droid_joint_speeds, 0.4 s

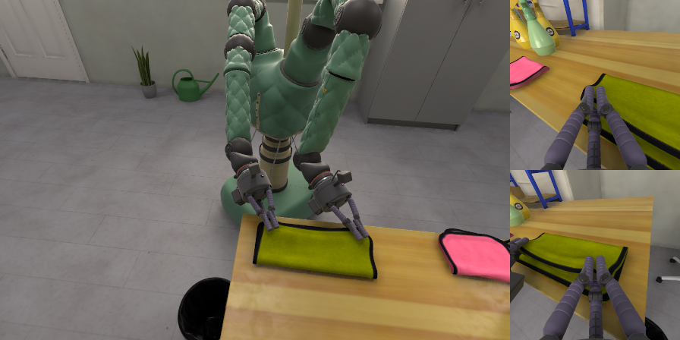R joints -42 94 24 23 123 29 7, 536 542 788, 29 93 -22, 90 -19 39, 6. L joints 48 25 51 79 -150 76 6, 390 689 790, 23 95 -21, 92 -14 38, 5. Torso joints 157. Camera 832 824 1324, -48 -57 -66, -78 63 3

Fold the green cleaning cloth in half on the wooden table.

[0.01, -0.16, 0.26, -0.01, 0.17, 0.10, -0.22, 0.95, 0.02, -0.01, 0.06, 0.03, -0.05, 0.12, 0.08, 0.95, 0.000]
